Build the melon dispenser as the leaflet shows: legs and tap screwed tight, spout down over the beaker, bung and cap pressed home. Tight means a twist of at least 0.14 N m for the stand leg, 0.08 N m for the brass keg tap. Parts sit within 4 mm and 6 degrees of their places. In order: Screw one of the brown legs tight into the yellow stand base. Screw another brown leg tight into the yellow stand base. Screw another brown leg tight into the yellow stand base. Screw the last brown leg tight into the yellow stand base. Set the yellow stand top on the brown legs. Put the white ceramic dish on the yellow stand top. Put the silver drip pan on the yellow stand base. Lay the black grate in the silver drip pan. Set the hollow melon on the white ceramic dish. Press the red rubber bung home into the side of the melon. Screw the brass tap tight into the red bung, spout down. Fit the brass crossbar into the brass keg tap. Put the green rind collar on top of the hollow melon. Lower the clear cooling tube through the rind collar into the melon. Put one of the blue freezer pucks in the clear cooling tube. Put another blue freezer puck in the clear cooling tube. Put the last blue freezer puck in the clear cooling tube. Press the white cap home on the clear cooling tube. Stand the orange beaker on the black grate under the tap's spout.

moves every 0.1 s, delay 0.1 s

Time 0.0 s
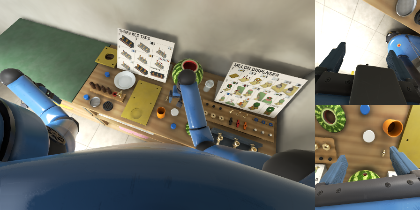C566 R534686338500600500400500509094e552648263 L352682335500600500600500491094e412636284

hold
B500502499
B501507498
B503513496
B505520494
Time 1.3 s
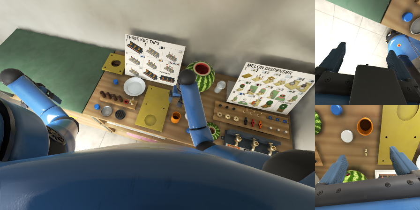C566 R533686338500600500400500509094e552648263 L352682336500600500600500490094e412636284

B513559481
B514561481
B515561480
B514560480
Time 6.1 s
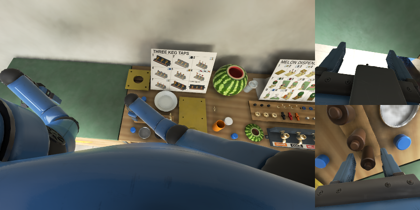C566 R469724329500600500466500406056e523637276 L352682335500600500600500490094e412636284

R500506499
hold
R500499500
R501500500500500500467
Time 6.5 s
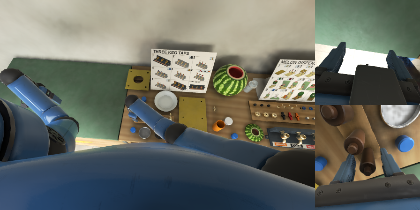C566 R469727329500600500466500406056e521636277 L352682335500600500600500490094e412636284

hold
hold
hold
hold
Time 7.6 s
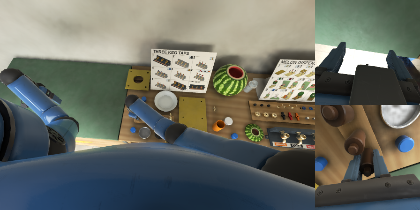C566 R469726329500600500466500406027e522636277 L352682335500600500600500490094e412636284

R498480501500497501500
R496478503501493501500
R493476510502487501500
R490475516503481502500
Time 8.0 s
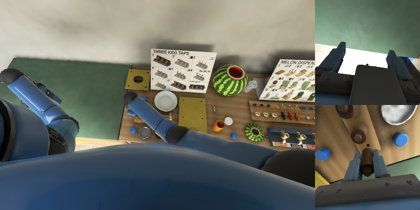C566 R467716331499600502477502403027e523638276 L352682336500600500600500490094e412636284

R495478518503480502500
R504483519502482501500
R517486519501483500500
R529488519500483499500
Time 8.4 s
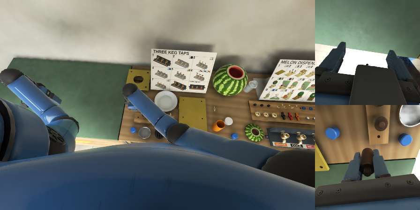C566 R468708338496600504503504400027e524637278 L352682335500600500600500490094e412636284

R543491518499483498500
R554491518498482498500
R559494514497481498500
R559496512497480497500
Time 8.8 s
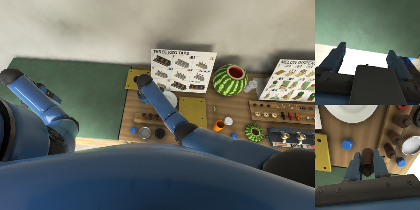C566 R491704347497600500534501406027e535640279 L352682335500600500600500490094e412636284

R560498512498477496500
R559501515499474496500
R558506518499471496500
R557510521500469497500
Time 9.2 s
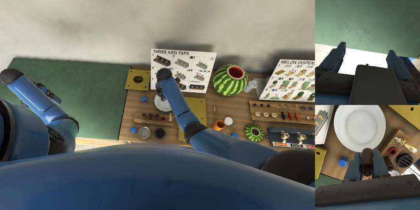C566 R518705354502600498567497426027e543641280 L352682336500600500600500490094e412636284

R556515520501469499500
R554519517501471501500
R548521511501474502500
R539521506501477503500
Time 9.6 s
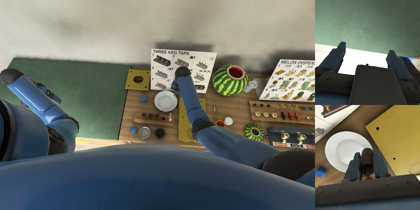C566 R541713361502600499592498462027e551641283 L352682335500600500600500490094e412636284

R526518503501482502500
R514514501501488501500
R505508500500493500500
hold
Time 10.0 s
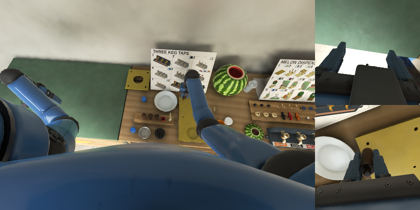C566 R549719362499600500598501482027e554640285 L352682335500600500600500490094e412636284

hold
hold
R502507501
R503514502
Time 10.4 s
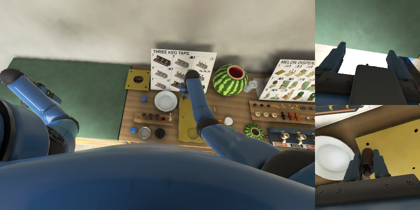C566 R549720362500600500598500482027e554640286 L352682335500600500600500490094e412636284

R502515502501500500500
R501514501
R500511501
R500508500
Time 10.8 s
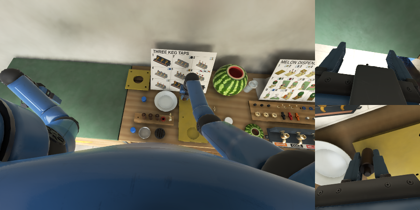C566 R550726363500600500598500482027e554639288 L352682335500600500600500490094e412636284

R500506499
R500507499
R500508499
hold
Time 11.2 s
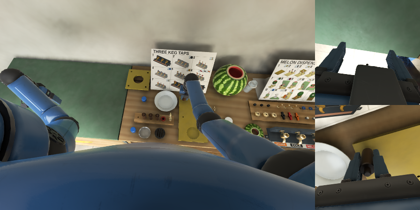C566 R550728364500600501598500482027e555637291 L352682336500600500600500490094e412636285

hold
R500501498
R500494498
R500487498
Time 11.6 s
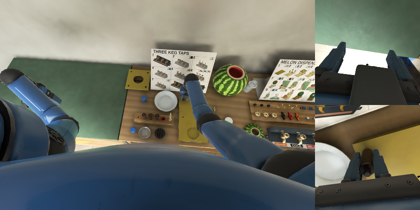C566 R550727363500600501598500482027e554638289 L352682335500600500600500490094e412636284

R499483498
R499482497
R499484496
R500491498
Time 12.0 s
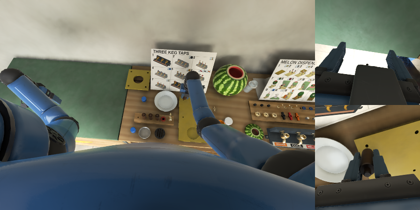C566 R550719362500600501598500482027e555641284 L352682336500600500600500490094e412636284

hold
hold
hold
R500504502
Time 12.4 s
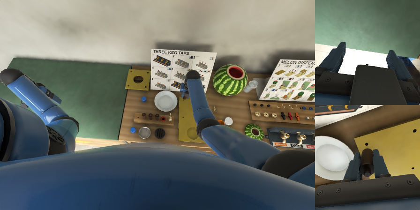C566 R550719362500600500598500482027e555641284 L352682335500600500600500490094e412636284

R500509504
R500511504
R500511503
R500510501
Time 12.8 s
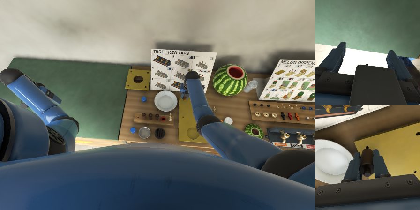C566 R550723363500600500598500482027e555639287 L352682335500600500600500490094e412636284

R500508501
R500505500
hold
hold
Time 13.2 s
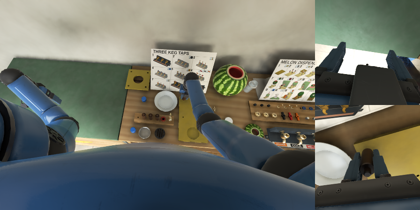C566 R550726364500600501598500482027e554638289 L352682335500600500600500490094e412636284

R499500499
R499501499501500500500
R500504500
R500506500
R500506500
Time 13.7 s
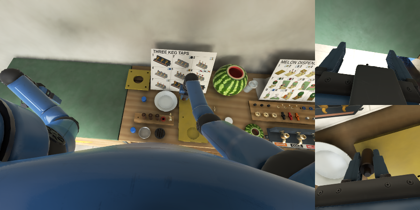C566 R549727363500600501598500482027e554638289 L352682335500600500600500490094e412636284

R500506500
R500504500
hold
hold
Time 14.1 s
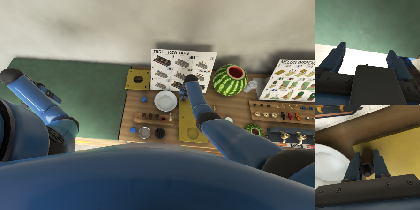C566 R549730363500600501598500482027e554637290 L352682335500600500600500490094e412636284

R500500500500525501500
R500500500500550501500
R500500500500557501500
R500500500500558501500
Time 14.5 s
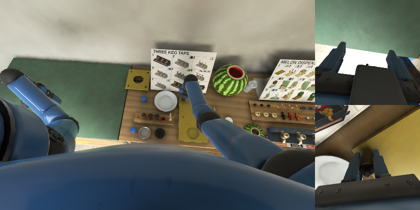C566 R550730363500600501578500438027e554637290 L352682335500600500600500490094e412636284

R499500501500558502500
R499500501500558502500
R499500501501558502500
R500500501501558501500
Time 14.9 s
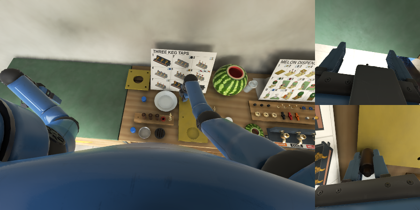C566 R549730363500600501501501400027e554637291 L352682336500600500600500490094e412636284

R500500501501558501500
R500500501501558501500
R500500501501558501500
R500500501501558501500
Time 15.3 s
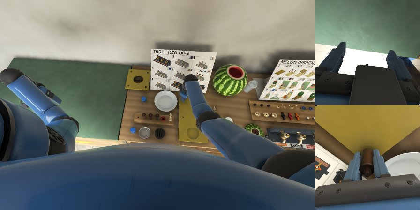C566 R550730363500600501423501437027e554637291 L352682336500600500600500490094e412636284

R500500501501558501500
R500500501501558501500
R500500501501558501500
R500500501501558501500
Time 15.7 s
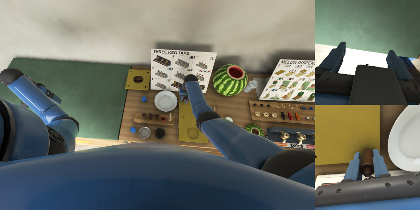C566 R550730363500600501402500521027e554637291 L352682336500600500600500490094e412636284

R500500501501558501500
R500500501501558501500
R500500501501558502500
R500500501501558502500
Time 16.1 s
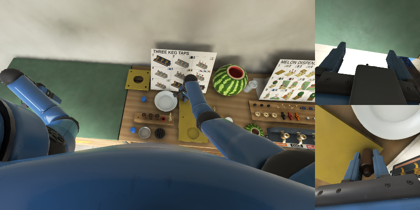C566 R549730363501600501445500584027e554637291 L352682335500600500600500490094e412636284

R500500501501558501500
R500500501501558501500
R500500501501558501500
R500500501501558501515
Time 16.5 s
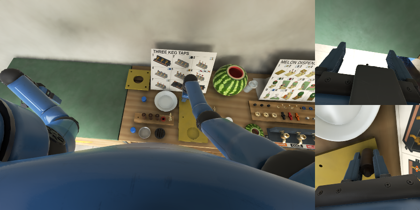C566 R549730363500600500531499595027e554637291 L352682335500600500600500490094e412636284

R500500501501558501509
R500500501501554501500
R500500501501534501500
R500501499500507500500
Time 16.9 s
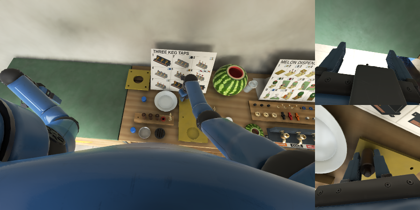C566 R549730364500600501595500532036e554637291 L352682335500600500600500490094e412636284

R500501499500477500500
R500500500501453500500
R500499499501443499500
R500499499500442499500
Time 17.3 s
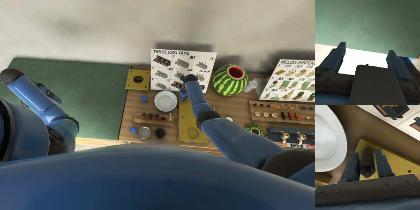C566 R549730363500600502572499570036e554637290 L352682335500600500600500490094e412636284

R500500500500442499500
R500500501500442499500
R500500500500442499500
R500499500500441500500
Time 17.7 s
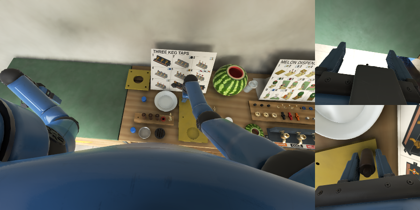C566 R549730364500600501490499600036e554637291 L352682335500600500600500490094e412636284

R500500499500442500500
R500500500500442499500
R501500499500442499500
R500499500500442499500
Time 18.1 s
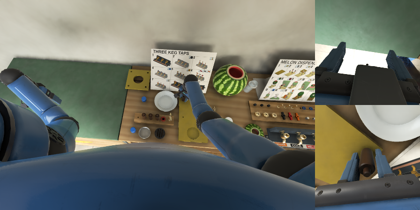C566 R549730363500600501423499564036e554637291 L352682335500600500600500490094e412636284

R500500500500442499500
R500500500500442499500
R500500499500442499500
R500499499500442500500
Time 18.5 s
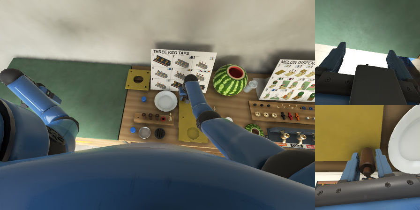C566 R549730363500600501405500469036e554637291 L352682335500600500600500490094e412636284

R500499500500442500500
R500500500500441499500
R500500500501441499500
R500500500501442499500
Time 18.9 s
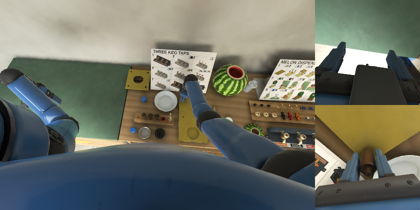C566 R549730363500600501455501410036e554637291 L352682335500600500600500490094e412636284

R500500500500442499500
R500499500500442499500
R500499500500442499500
R500500499500443499486
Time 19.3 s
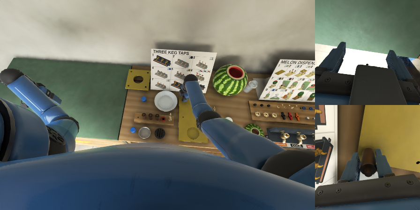C566 R549730363500600501552501415036e554637291 L352682335500600500600500490094e412636284

R500500500500443500500
R501500500500446500500
R501500500500466500500
hold
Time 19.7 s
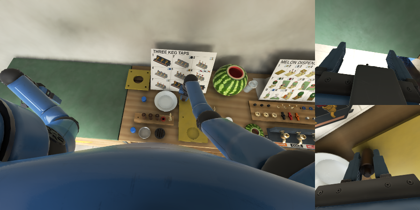C566 R549730363500600501598501479027e554636291 L352682335500600500600500490094e412636284

R500500500501498500500
R500500500501500500494
hold
hold
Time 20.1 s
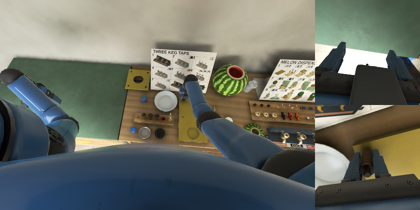C566 R549730363500600501599501483027e554637291 L352682335500600500600500490094e412636284

hold
R500500500500504500500
R500500500500525500500
R500500500500547501500
R500500500500556501500
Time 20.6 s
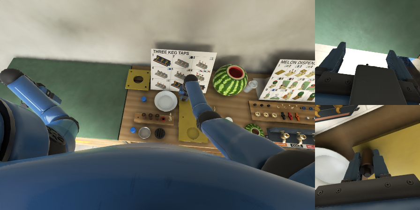C566 R550730363500600501591501458027e554637291 L352682335500600500600500490094e412636284

R500500500500558501500
R500500500500558501500
R499500501500558502500
R499500501501558502500
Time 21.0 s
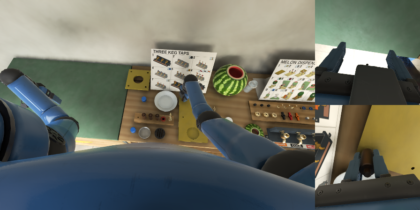C566 R550730363501600501524501403027e554637291 L352682335500600500600500490094e412636284

R499500501501558501500
R500500501501558501500
R500500501501558501500
R500500501501558501500
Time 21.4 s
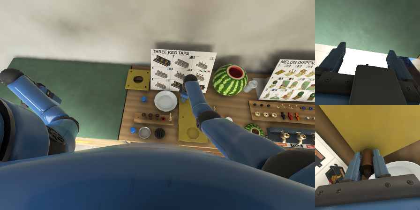C566 R549730363500600500439501420027e554637291 L352682336500600500600500490094e412636284

R500500501501558501500
R500500502501559501500
R500500502501559501500
R500500502501558501500
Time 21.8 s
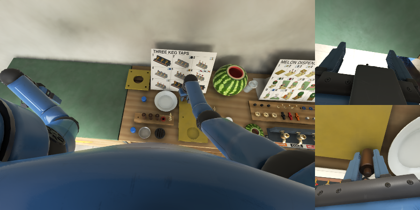C566 R550730363500600500400500498027e554636291 L352682336500600500600500490094e412636284

R500500502501558501500
R500500502501558501500
R500500502501558501500
R500500501501558501500
